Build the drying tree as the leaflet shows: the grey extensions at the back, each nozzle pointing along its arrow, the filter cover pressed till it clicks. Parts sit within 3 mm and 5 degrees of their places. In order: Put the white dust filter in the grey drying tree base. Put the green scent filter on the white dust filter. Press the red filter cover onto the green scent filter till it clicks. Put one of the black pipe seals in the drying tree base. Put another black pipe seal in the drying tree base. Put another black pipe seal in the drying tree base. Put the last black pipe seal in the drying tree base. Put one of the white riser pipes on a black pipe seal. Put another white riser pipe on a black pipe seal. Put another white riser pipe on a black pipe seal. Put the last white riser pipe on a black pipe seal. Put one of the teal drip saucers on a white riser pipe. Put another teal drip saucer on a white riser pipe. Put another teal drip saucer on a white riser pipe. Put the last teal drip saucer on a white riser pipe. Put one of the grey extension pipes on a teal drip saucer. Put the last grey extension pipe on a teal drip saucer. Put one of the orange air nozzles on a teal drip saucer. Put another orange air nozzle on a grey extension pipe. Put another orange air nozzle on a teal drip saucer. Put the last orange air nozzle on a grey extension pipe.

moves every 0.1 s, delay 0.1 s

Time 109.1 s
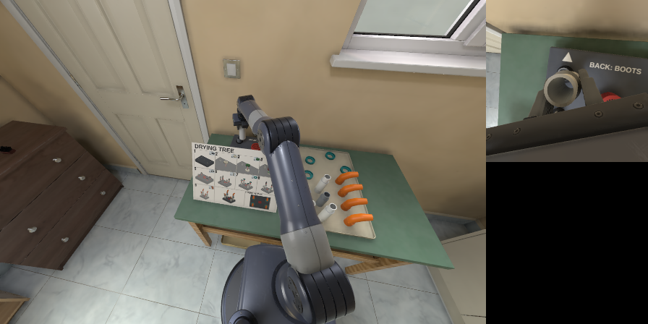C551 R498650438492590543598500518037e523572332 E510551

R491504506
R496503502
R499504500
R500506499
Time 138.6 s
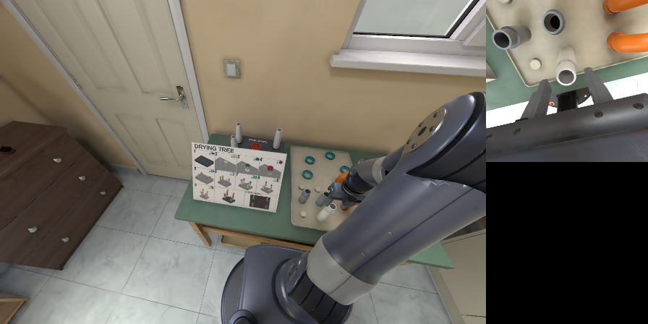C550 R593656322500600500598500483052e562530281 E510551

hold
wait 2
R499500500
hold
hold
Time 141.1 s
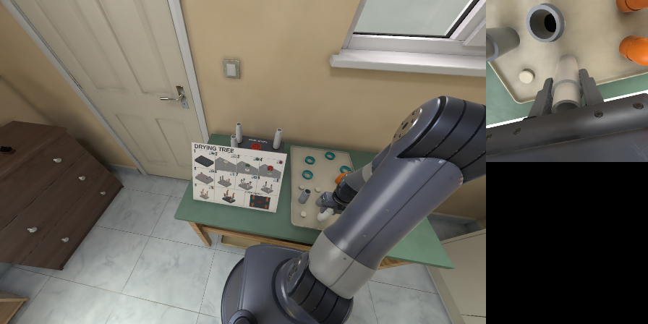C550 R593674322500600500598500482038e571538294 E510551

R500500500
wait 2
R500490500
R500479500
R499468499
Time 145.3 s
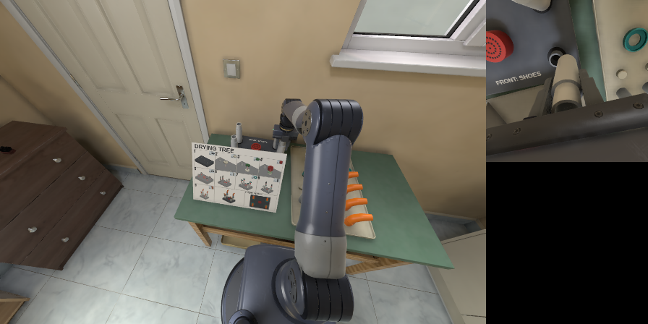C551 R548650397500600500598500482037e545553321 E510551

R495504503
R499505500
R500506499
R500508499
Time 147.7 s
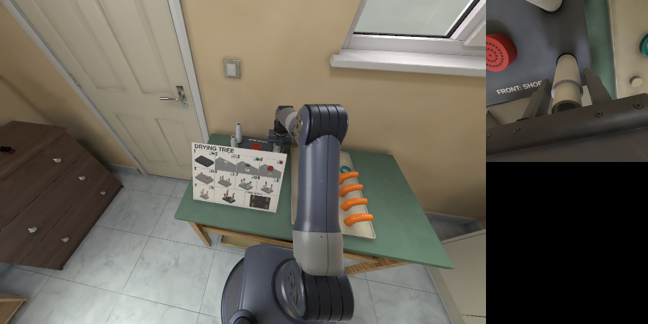C551 R545659399500600500598500482050e543558326 E510551

R501466498
R501459498
R506461497501498500500
R512470495502496499522
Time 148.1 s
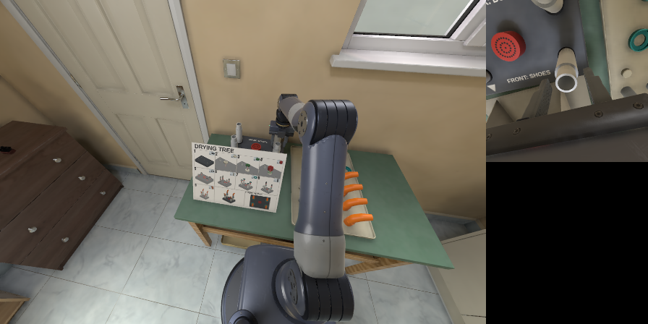C551 R545644399500600500599500483050e543553321 E510551

R521482492504494499500
R530494489506491500500
R538506487508487500500
R541515486510484500500
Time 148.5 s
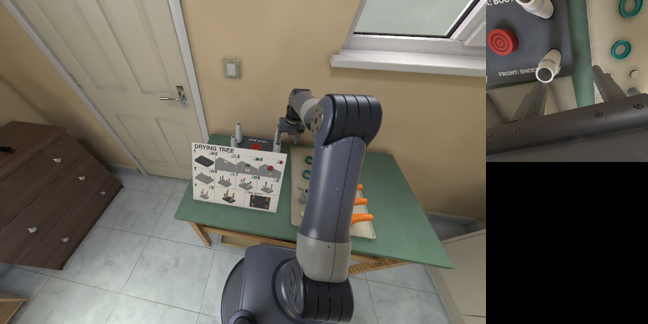C551 R556639396500600508600500495072e547547314 E510551

R542522486511482500500
R540525487512481501500
R538527487513480503500
R536530487512480503500
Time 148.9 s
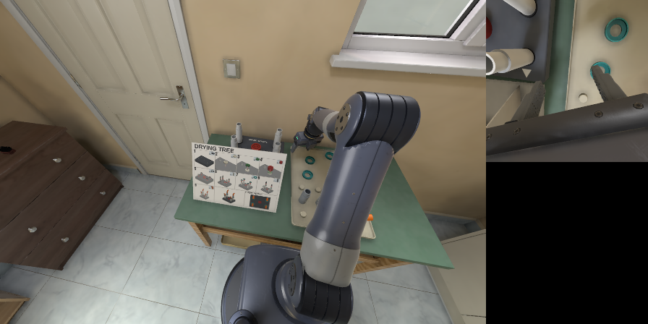C550 R573649390494597524597500522072e556544309 E510551

R534533488511481503500
R530536489511482504500
R525539491509484505500
R519542492507486504500
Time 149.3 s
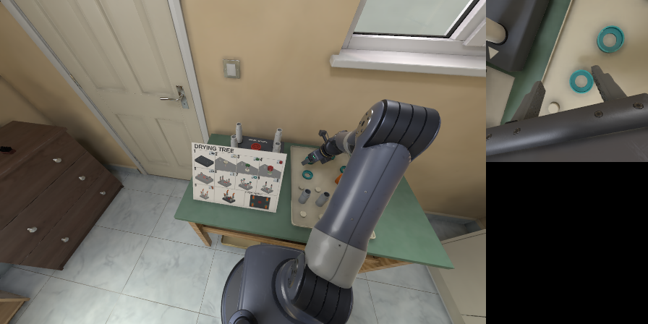C550 R587664385480591536588500548072e569549310 E510551

R512541495505491502500
R506537497
R501528499
R500518499
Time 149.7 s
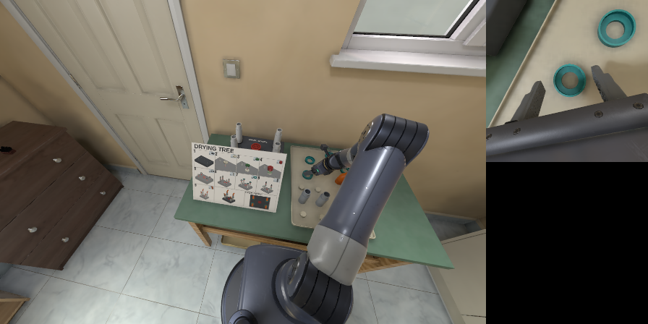C551 R592682383473588538582500557072e580561317 E510551

R500509499
hold
hold
hold
hold
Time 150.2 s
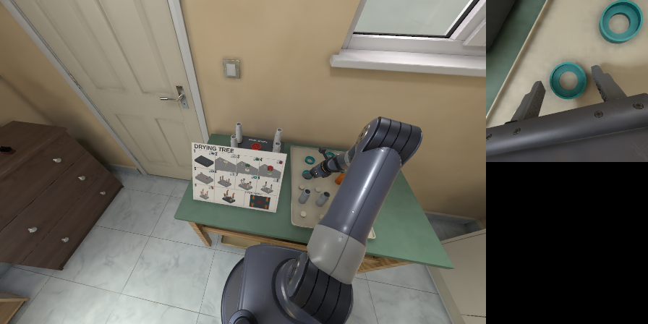C550 R592685383473588538582500557072e581564319 E510551

hold
R499499500
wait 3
R499501499
R499503499
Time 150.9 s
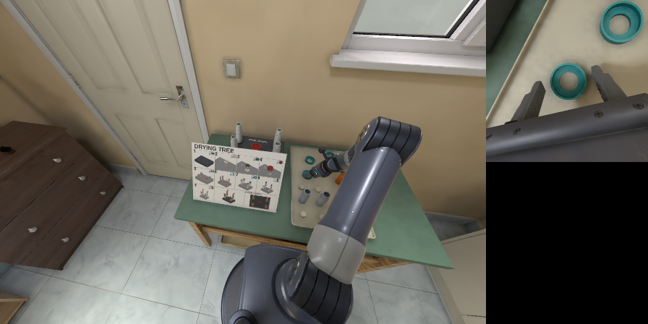C550 R592685384473588539582500557072e581564319 E510551

R500504499
R500505499
R500505499
R500505499
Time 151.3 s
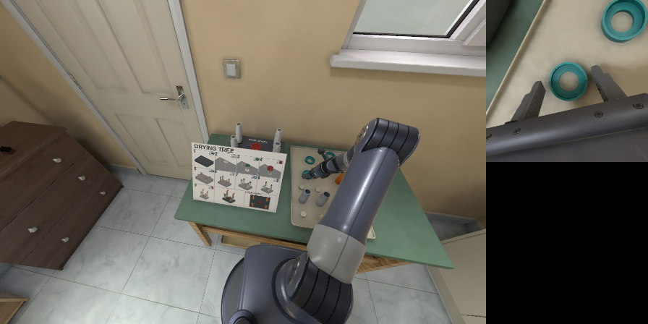C550 R592688383473588538582500557072e582565320 E510551

R500504499
R500502499
hold
R500500500500500500460
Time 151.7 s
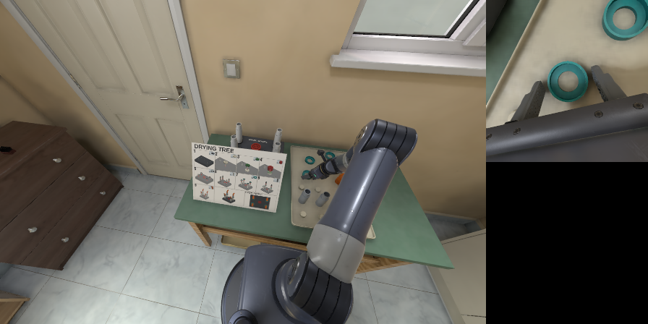C550 R592689383473588538582500557072e582567320 E510551

R500500499500500500460
R500499499500500500460
R500498499500500500460
R500499499500500500490
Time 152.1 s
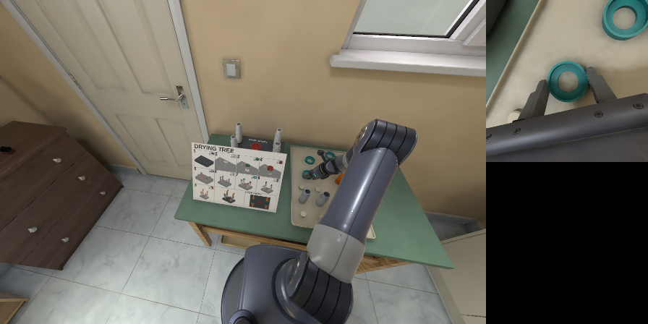C550 R592689384473588538582500557057e582567320 E510551

R500499499501500500490
R500499499501500500490
R500499500500500500500
hold
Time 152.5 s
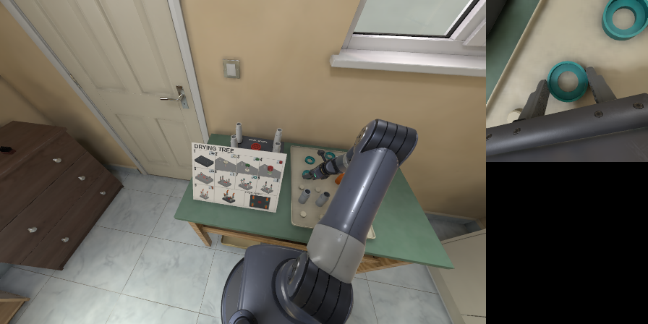C550 R592689383473588539582500557057e582567320 E510551

hold
hold
R499488499
R499475499
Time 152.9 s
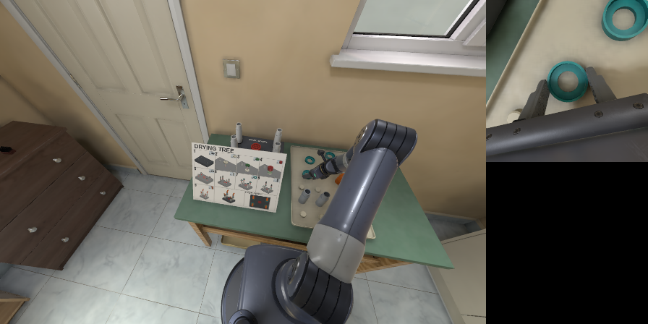C551 R592689383473588539582500557057e582567320 E510551

R500461498
R499452499
R496449501
R492449504500501500500
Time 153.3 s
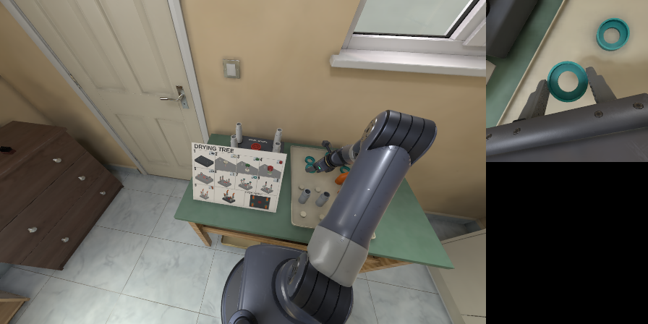C550 R591671384473588539582500557057e578557314 E510551

R483454510500502500500
R474458517500504500500
R466466523500505501500
R462471525500506501500
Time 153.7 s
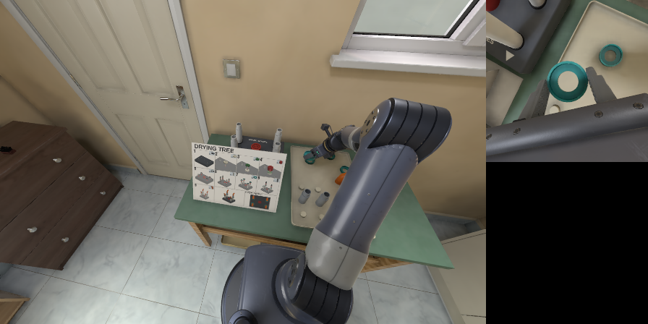C550 R583652390475588540585500553057e569546308 E510551

R460475527500507500500
R458478528501507500500
R458481528501507500500
R457483528500507500500
